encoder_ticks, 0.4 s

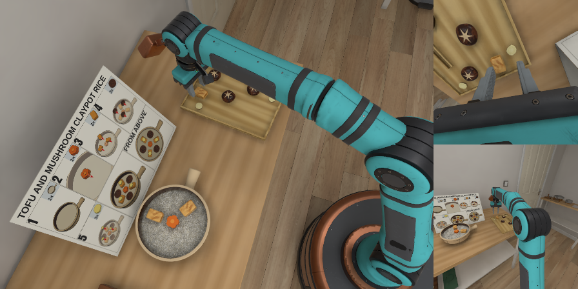R joints 23 19 77 0 85 3, 785 -306 93, -1 0 -100, 44 90 0, 38. Camera 528 192 898, 17 -37 -91, -97 -25 -8
2309,2260,2922,2048,3010,2085,38

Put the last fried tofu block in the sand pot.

2330,2282,2942,2049,2964,1982,38
